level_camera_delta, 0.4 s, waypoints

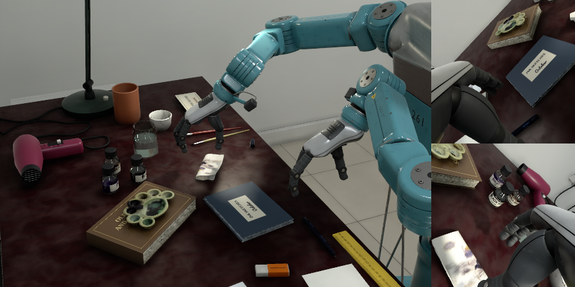R -37 642 1104, -1 100 4, -99 0 -11, 67, tips 15 6 125, 21 88 125, 4 88 125. L 207 593 878, 0 100 0, 93 0 37, 96, tips 15 12 123, 21 -106 124, 4 -106 125. Camera 698, 0 50 87, 100 0 0

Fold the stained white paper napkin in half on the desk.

R502499506502465495501t500499500i500500500m500500500 L500500500
